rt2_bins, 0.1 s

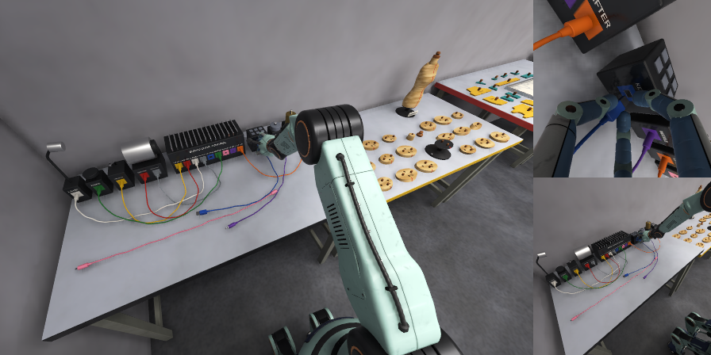R 761 -76 58, 81 2 -59, 34 -83 45, 19, tips 0 -15 147, 20 11 147, -12 9 146. Base. Camera 47 181 681, 62 -24 -75, -37 -93 0

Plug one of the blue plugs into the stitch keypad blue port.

0 128 128 128 128 128 128 222 128 129 128 128 128 128 127 127 128 128 128 128
